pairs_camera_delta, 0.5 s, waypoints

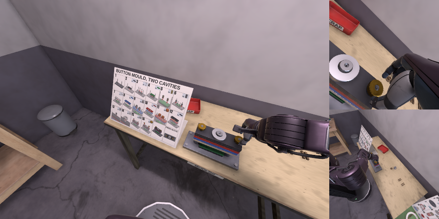R 287 103 449, 0 69 72, 43 -65 63, 26, tips 13 12 104, 13 65 105, 5 37 62, -8 34 55, -18 33 50. Base. Camera 562, 0 -69 -72

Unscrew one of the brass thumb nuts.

position x=+0 y=+11 z=+12 rotation rx=+0.0 ry=+0.3 rz=-0.3 grip=+3 thumb thumb_x=+0 thumb_y=-2 thumb_z=+0 index index_x=+0 index_y=+3 index_z=+0 middle middle_x=+0 middle_y=+0 middle_z=+1 ring ring_x=+0 ring_y=+0 ring_z=+1 little little_x=+0 little_y=+0 little_z=+1 | base forward=+0 left=+0 turn_left=+0.0
